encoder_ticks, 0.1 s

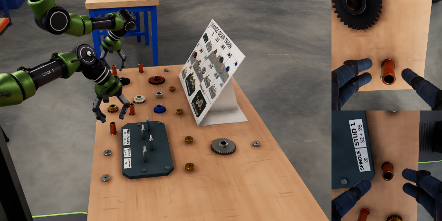R joints -48 -9 99 -31 -64 -125, 367 24 73, 0 1 -100, -100 -2 0, 44, tips 0 -31 145, 12 30 146, -12 30 146. L joints 39 11 71 -29 -110 -49, 356 510 39, 0 0 -100, -99 11 0, 42, tips 0 30 146, 12 -29 146, -12 -29 146. Torso joints 845. Base. Camera 469 -949 698, 7 84 -53, 99 -10 -2
1497,1948,3180,1690,1316,621,44,0,-31,145,12,30,146,-12,30,146,2494,2174,2859,1715,797,1490,42,0,30,146,12,-29,146,-12,-29,146,845,0,0,2048

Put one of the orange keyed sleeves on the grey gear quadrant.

1497,1950,3163,1686,1328,629,45,0,-31,145,12,31,146,-12,31,146,2497,2177,2854,1714,801,1489,42,0,30,146,12,-29,147,-12,-29,147,845,0,0,2048
